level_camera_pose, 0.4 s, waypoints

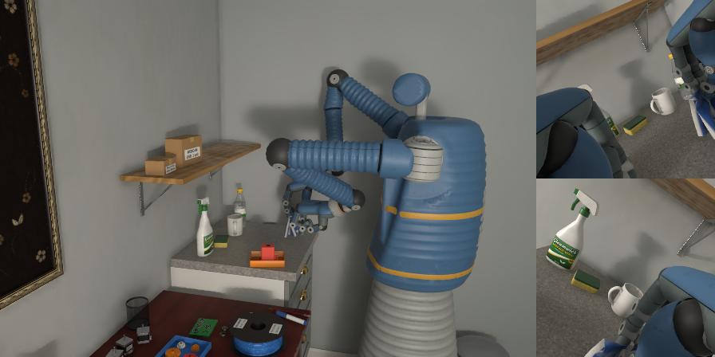R 123 623 2067, -24 97 6, -93 -24 26, 0, tips 28 67 195, 37 91 199, 7 85 197, -22 85 194. L 150 635 1813, -31 91 28, 84 40 -36, 0, tips 36 -69 129, 32 -76 198, 11 -70 120, -18 -65 107. Camera 1637, 0 21 98, 100 0 0
R531656767476597506407476526000t500500500i500500500m500500500r500500500 L537659703469591528584540464000t500500500i500500500m500500500r500500500

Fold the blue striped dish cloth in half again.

R526660768476597507407475526000t502517494i499486495m500498499r500501500 L537659703468591528584540465000t500499499i499498501r500501501
